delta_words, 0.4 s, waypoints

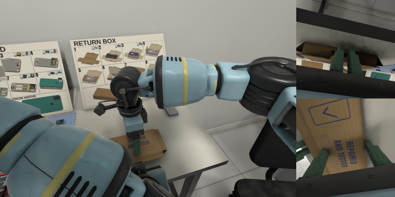R -47 396 291, 3 99 -10, -29 10 95, 78. L -35 416 199, -20 73 65, -96 -1 -28, 9. Base. Camera 436, 0 61 80, 100 0 0

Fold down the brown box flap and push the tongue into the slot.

R down 4 tipaway 0 close 1 L right 3 up 20 near 7 tipnear 2 tipright 1 open 1 B500500500
